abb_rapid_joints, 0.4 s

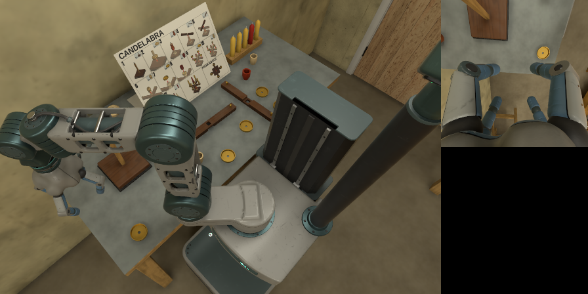R joints 43 5 -5 111 -1 74 -97, 378 -335 213, 0 1 -100, 65 76 1, 86, tips 0 -51 157, 54 0 158, 0 54 158, -54 0 158. Torso joints 595. Base. Camera 330 137 938, -37 -36 -86, -71 71 1
MoveAbsJ [43.4,5.2,-4.8,111.2,-0.8,74.2,-97.1], vmax, fine, tool0;
g_MoveTo 86.4;
Set_thumb [0.0,-51.3,157.4];
Set_index [54.1,0.0,157.6];
Set_middle [0.0,54.1,157.6];
Set_ring [-54.1,0.0,157.6];
Set_torso [594.9];
Set_base [0.0,0.0,0.0];

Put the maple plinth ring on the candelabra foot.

MoveAbsJ [49.8,12.4,8.5,104.1,-0.7,67.4,-84.4], vmax, fine, tool0;
g_MoveTo 76.2;
Set_thumb [0.0,-49.3,157.4];
Set_index [50.7,0.0,157.6];
Set_middle [0.0,50.8,157.6];
Set_ring [-50.7,0.0,157.6];
